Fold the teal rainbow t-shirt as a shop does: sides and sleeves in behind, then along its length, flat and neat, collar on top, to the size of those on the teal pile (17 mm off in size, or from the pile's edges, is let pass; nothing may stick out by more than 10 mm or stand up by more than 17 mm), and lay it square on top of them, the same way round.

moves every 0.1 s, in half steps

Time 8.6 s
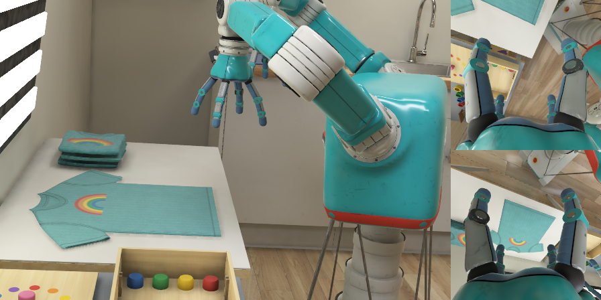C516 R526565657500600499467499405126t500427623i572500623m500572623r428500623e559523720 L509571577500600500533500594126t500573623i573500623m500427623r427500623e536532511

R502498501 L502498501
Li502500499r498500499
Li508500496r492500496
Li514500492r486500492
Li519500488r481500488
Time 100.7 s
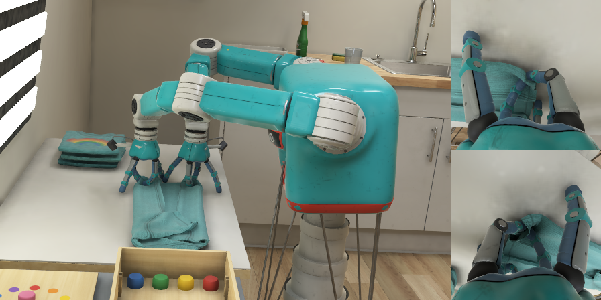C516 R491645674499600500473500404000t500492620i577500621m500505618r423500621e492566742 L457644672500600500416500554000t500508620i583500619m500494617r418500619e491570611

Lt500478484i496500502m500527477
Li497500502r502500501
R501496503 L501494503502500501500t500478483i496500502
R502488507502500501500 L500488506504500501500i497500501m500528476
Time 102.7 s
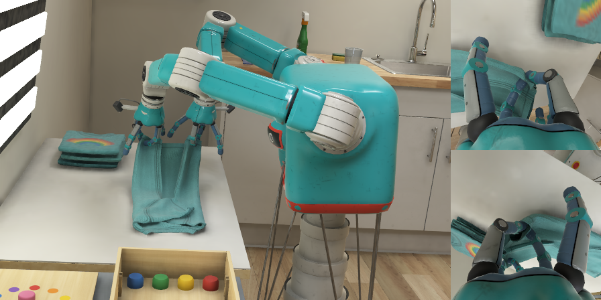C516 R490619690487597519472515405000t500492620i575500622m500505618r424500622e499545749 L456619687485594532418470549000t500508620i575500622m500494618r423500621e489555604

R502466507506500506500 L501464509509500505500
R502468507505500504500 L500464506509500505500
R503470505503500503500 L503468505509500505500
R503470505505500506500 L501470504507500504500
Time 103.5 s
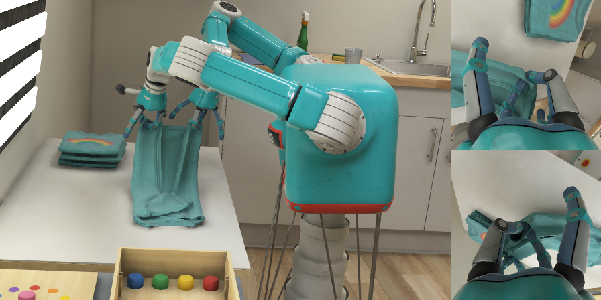C516 R490608692481595524471518406000t500492620i575500622m500505618r424500622e503538749 L455607689480589540420461546000t500508620i575500622m500495618r423500621e489549599

hold
hold
L501498498
hold
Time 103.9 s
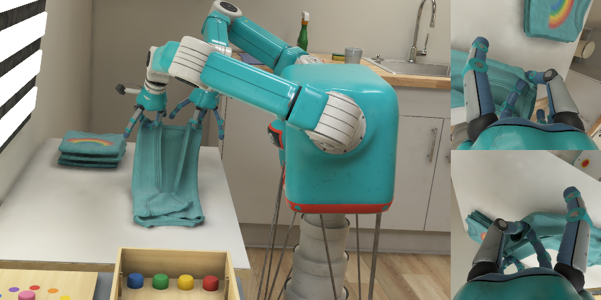C516 R490608692481595524471518406000t500492620i575500622m500505618r424500622e503538749 L455607689480589541420461546000t500508620i575500622m500495618r423500621e489549599

hold
hold
hold
hold
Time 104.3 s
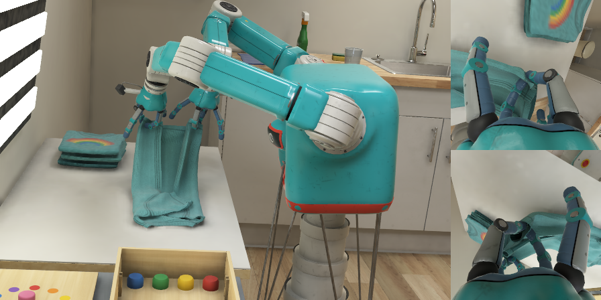C516 R490608692481595524471518406000t500492620i575500622m500505618r424500622e503538749 L455607689480589541420461546000t500508620i575500622m500495618r423500621e489549599

hold
R505494491 L502494492498500499500
R506488481498500499500 L503488484496500499500
R507486477496500499500 L503484478496500499500
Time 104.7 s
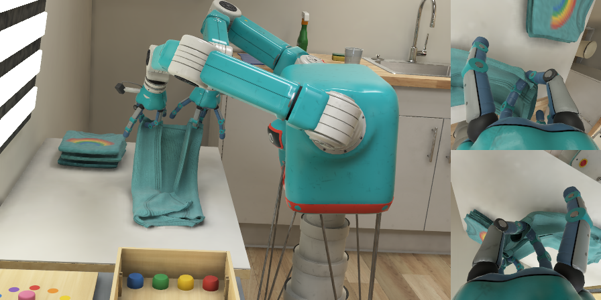C516 R491607689482595524471518406000t500492620i575500622m500505618r424500622e502537747 L455606687481590539420463546000t500508620i575500622m500495618r423500621e489548598

R508486475496500499500e497488482 L503486478496500499500
R508488473497500497500 L503486476495500496500
R507488471495500496500 L503486471495500496500
R508488469 L501488469494500498500
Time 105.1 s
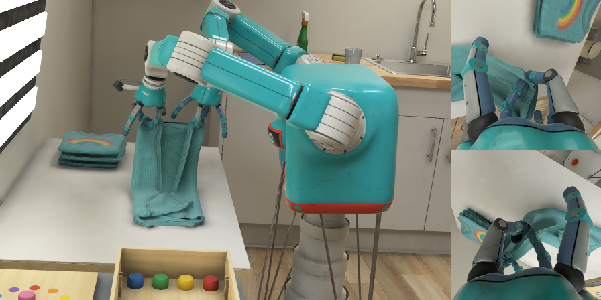C516 R492605683484597520472515405000t500492620i575500622m500505618r424500622e501536743 L456604681483592536419466547000t500508620i575500622m500495618r423500621e489546594

R508488467496500499500 L503488470492502498500
R509490463495500496500 L504488466493500496500
R508492463495500496500 L504490466493500496500
R508492461495500496500 L501492463492500498500
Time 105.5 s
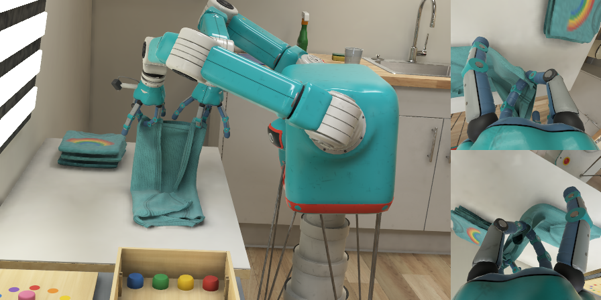C516 R494603675486598517472513405000t500492620i575500622m500505618r424500622e499535737 L456602673485594531418471549000t500508620i575500622m500495618r423500621e489544589

R509492459493500496500 L504494461492500498500
R509494459492500498500 L504494459491500495500
R507498456494500498500 L505496458491500495500
R508502454495500496500 L504500455495500496500
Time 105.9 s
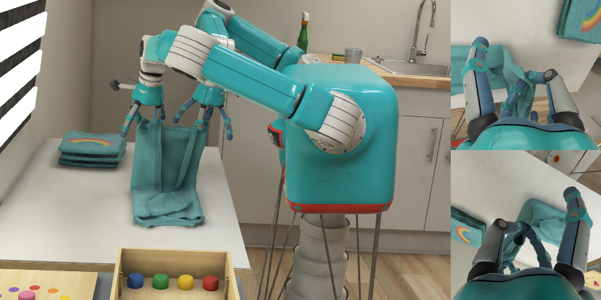C516 R495603666489599513472509404000t500492620i575500622m500505618r424500622e497536731 L457602664488596525417476551000t500508620i575500622m500494618r423500621e489542584

R508504454495500496500e492502460 L504502453497500497500
R506510454 L505506451497500497500
R507514452496500499500 L507510452497500497500
R507518452495500496500 L505516451497500497500
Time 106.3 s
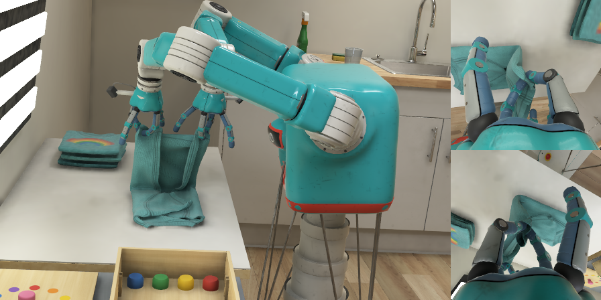C516 R496605656491599510472507404000t500492620i575500622m500505618r424500622e494537721 L457604654489597524417478551000t500508620i575500622m500494618r423500621e488542575

R504520453495500496500 L505520451497500497500
R504524453494500498500 L507522452497500497500
R506524454496500499500 L507522452497502497500
R505524458496498499500 L504524453
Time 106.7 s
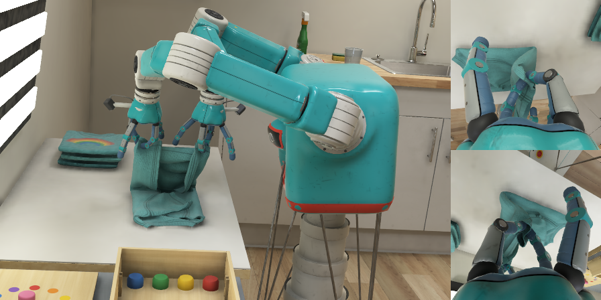C516 R497612645493600507472505404000t500492620i575500622m500505618r424500622e492542712 L458610642492597521417482553000t500508620i575500622m500494618r423500621e489544566

R504524459495500496500 L506524456499500497500
R504522461 L507522458
R503522463496500499500 L506522460499500497500
R505522464497498497500e499516468 L506522462
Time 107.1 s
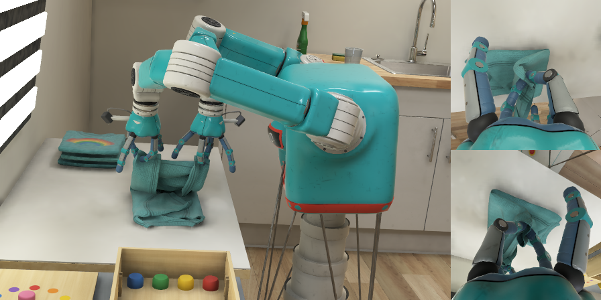C516 R498617636495600504473502404000t500492620i575500622m500505618r424500622e491546705 L459616633494598521416483552000t500508620i575500622m500494618r423500621e490546558

R504522466497500497500 L505524464
R504522468496500499500 L504524466
R505524472497500497500 L506524468
R503522476 L505522470499500497500
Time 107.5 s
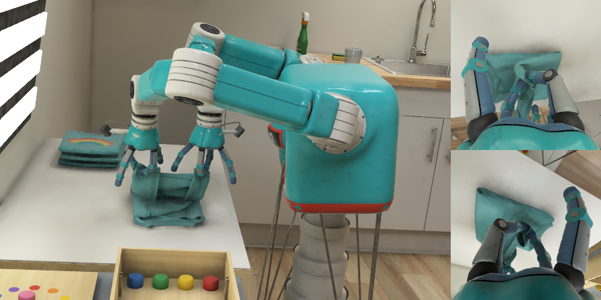C516 R498622630498600502473501404000t500492620i575500622m500505618r424500622e491551698 L459621627494598521416483552000t500508620i575500622m500494618r423500621e491549552

R501522475498500499500 L505522472
R503520476496500499500 L506522475e505504485
R504518480 L505520476
R503516482499500497500 L503516482
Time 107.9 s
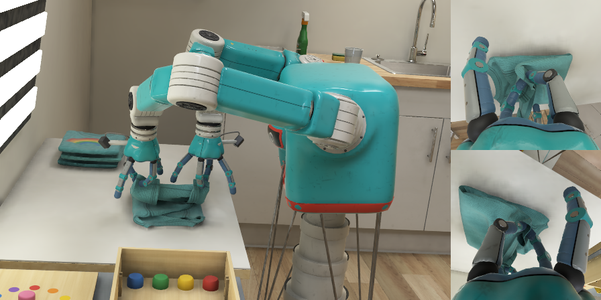C516 R499628624499600500473500404000t500492620i575500622m500505618r424500622e491555694 L460627620495598520416485553000t500508620i575500622m500494618r423500621e492550548

R503516484 L503516482
R500508492 L504508489
R501500498
hold
hold
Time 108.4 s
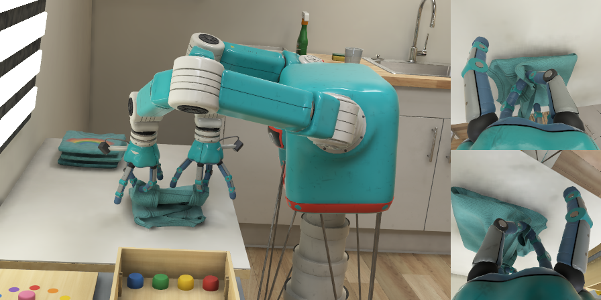C516 R499630623500600500473500404000t500492620i575500622m500505618r424500622e492557692 L460629619495598520416485552000t500508620i575500622m500494618r423500621e492551546

hold
hold
hold
L501498503
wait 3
L499496502 B500500501
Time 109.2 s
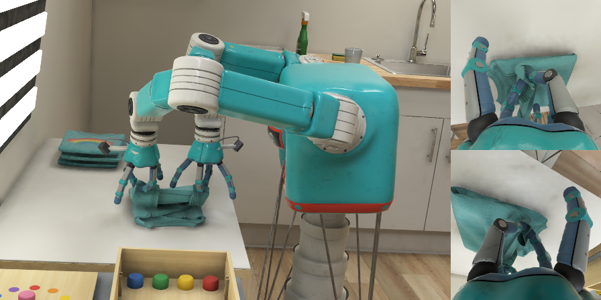C516 R499630623500600500473500404000t500492620i575500622m500505618r424500622e492557692 L460629619495598520416485552000t500508620i575500622m500494618r423500621e492551546

R501498503 L499496504500502500500 B500500503
R501498504 L501496504 B500500507
R501498504500502500500 L501498504 B500500511
R501496504 L501496509500502500500 B500500515
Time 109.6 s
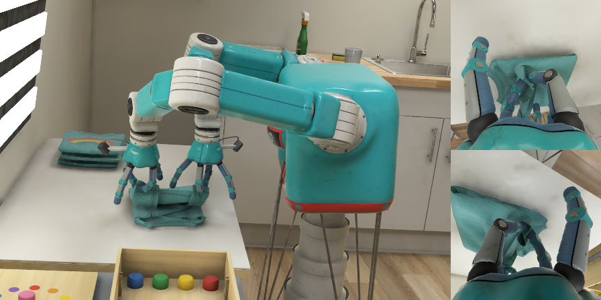C516 R499630622500600500473500404000t500492620i575500622m500505618r424500622e491557692 L460629618495598520416485552000t500508620i575500622m500494618r423500621e493551546

R500496508500504500500 L498496512500504500500 B500501517
R498498512500504500500 L497498516500504500500 B500502519
R498498512500506500500 L496498520500506500500 B500502521
R496496513500506500500 L495496524500506500500 B500503522
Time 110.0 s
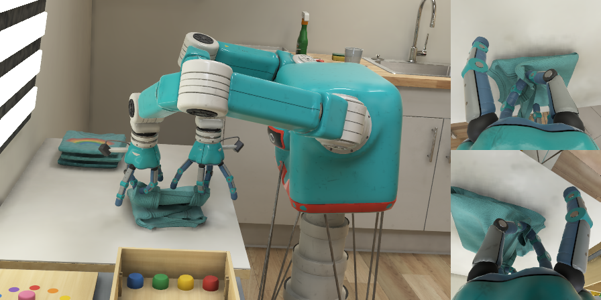C516 R499630621500600500476500403000t500492620i575500622m500505618r424500622e488556690 L461629616495598520415485550000t500508620i575500622m500494618r423500621e497552545

R495496517500506500500 L494498525500506500500 B500504522
R494498519500508500500 L494498527500508500500 B500505522
R497498518500508500500 L495496530500508500500 B500506521
R497498518500508500500 L493496529502508501500 B500507520
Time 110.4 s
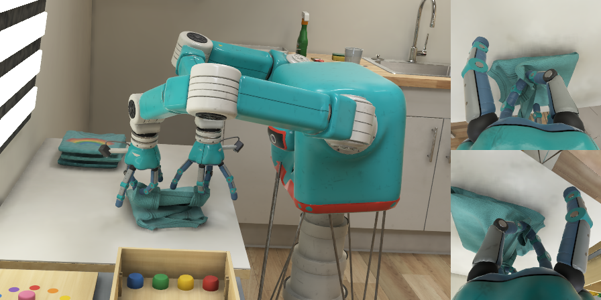C516 R499630621500600500477500403000t500492620i575500622m500505618r424500622e483556688 L461629615495598520414485549000t500508620i575500622m500494618r423500621e501554546

R497498518500508500500 L493496529501508503500 B500508520
R495498517500508500500 L494498527499508502500 B500509518
R495496515500508500500e498488514 L496498526500508500500 B500510515
R498496514500508500500e498488512 L497496524500506500500 B500511512
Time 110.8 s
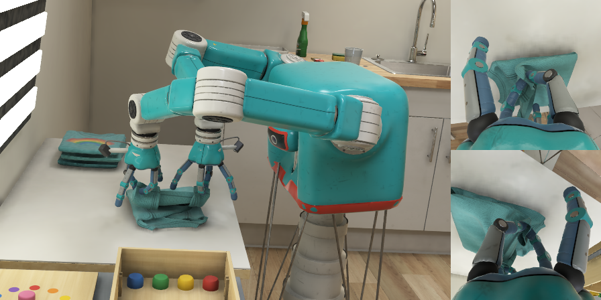C516 R499630621500600500476500403000t500492620i575500622m500505618r424500622e480555687 L461629616494598521415485550000t500508620i575500622m500494618r423500621e504555547

R498496512499506502500e496496513 L497496518500506500500 B500511510
R499496510 L495496515 B500512507
R500498508500502500500 L498498512500504500500
R498500506501504498500 L499498510
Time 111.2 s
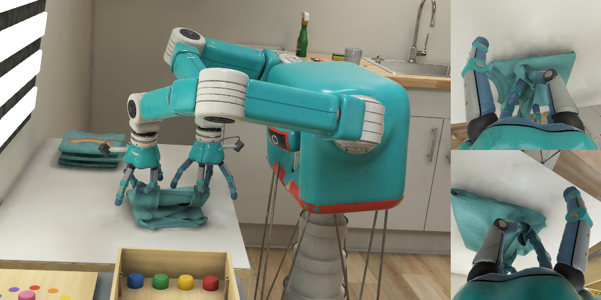C516 R499629622500600500475500403000t500492620i575500622m500505618r424500622e479554688 L461629617495598521415485551000t500508620i575500622m500494618r423500621e504556549

R498498506 L500496508500502500500
R501498504500502500500 L500496506
hold
hold
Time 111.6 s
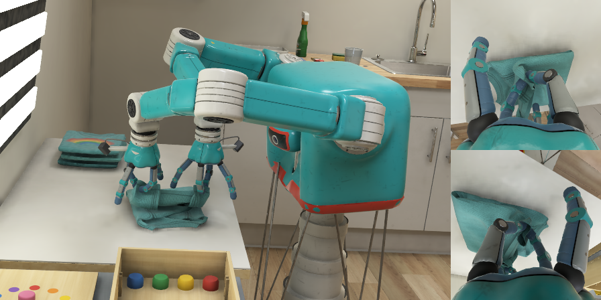C516 R499630622500600500473500404000t500492620i575500622m500505618r424500622e478554688 L461629618495598521416485552000t500508620i575500622m500494618r423500621e504556551

B500500500
Re495516503
Re491532508
Re491538508
